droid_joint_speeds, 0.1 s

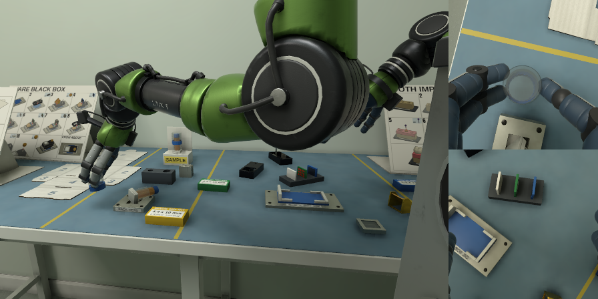R joints -22 -14 125 43 -91 67, 405 5 165, 50 30 -81, 63 -77 10, 126, tips 0 -75 146, 12 74 147, -12 74 147. L joints 56 -15 112 18 -54 114, 294 572 73, -7 48 -88, 99 10 -3, 27, tips 0 22 145, 12 -21 146, -12 -22 146. Torso joints 756. Camera -231 228 279, 96 10 -25, 10 -100 0

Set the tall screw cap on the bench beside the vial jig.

[0.00, 0.00, 0.00, 0.00, 0.00, 0.00, 0.00, 0.000, 0.000, 0.000, 0.000, 0.000, 0.000, 0.000, 0.000, 0.000, 0.06, 0.05, -0.18, 0.08, 0.10, -0.13, 0.91, 0.000, 0.000, 0.000, 0.000, 0.000, 0.000, 0.000, 0.000, 0.000, 0.000]
